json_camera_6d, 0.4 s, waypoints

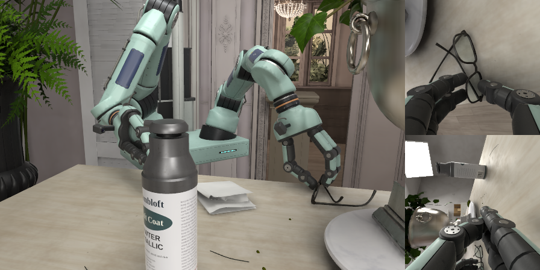R -113 29 713, 55 34 -76, -10 93 35, 0, tips 0 21 173, 15 23 191, -15 23 191. L 274 101 757, 37 92 -9, -70 34 63, 16, tips 0 20 176, 15 -18 178, -15 -19 178. Camera 294, 0 -98 -22
{"right": {"position": [-0.113, 0.029, 0.713], "rotation": [-0.826, 0.118, -0.551, -0.100, 0.931, 0.350], "gripper": 0.000, "thumb": [0.000, 0.021, 0.173], "index": [0.015, 0.023, 0.191], "middle": [-0.015, 0.023, 0.191]}, "left": {"position": [0.274, 0.101, 0.757], "rotation": [-0.612, 0.174, -0.771, -0.697, 0.342, 0.630], "gripper": 0.016, "thumb": [0.000, 0.020, 0.176], "index": [0.015, -0.018, 0.178], "middle": [-0.015, -0.019, 0.178]}}

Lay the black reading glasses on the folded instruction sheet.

{"right": {"position": [-0.113, 0.029, 0.713], "rotation": [-0.826, 0.118, -0.551, -0.100, 0.931, 0.350], "gripper": 0.000, "thumb": [0.000, 0.044, 0.152], "index": [0.015, 0.019, 0.191], "middle": [-0.015, 0.020, 0.191]}, "left": {"position": [0.274, 0.101, 0.757], "rotation": [-0.612, 0.173, -0.772, -0.697, 0.342, 0.630], "gripper": 0.002, "thumb": [0.000, 0.015, 0.177], "index": [0.015, -0.009, 0.178], "middle": [-0.015, -0.011, 0.178]}}
